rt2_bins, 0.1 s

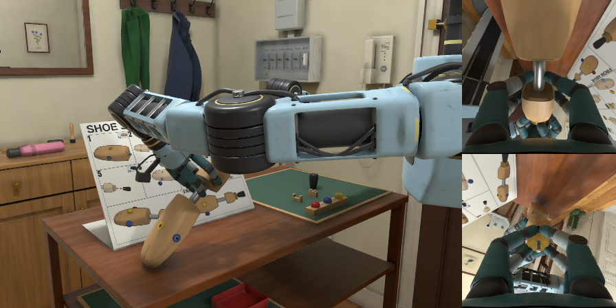R 467 -4 192, 39 66 -64, -92 21 -34, 0, tips 19 -9 128, 19 8 130, -19 15 131, -19 -17 131. L 502 52 149, -40 -51 -76, 83 -55 -6, 11, tips 18 14 130, 19 -14 131, -19 -32 131, -19 31 130. Base. Camera 146 790 387, 36 -91 -21, -93 -37 0

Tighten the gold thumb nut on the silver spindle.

0 128 128 128 137 143 114 255 128 128 128 128 128 128 128 128 128 128 128 128 128 128 128 128 128 128 255 128 128 128 128 128 128 128 128 128 128 128 128 128 128 128
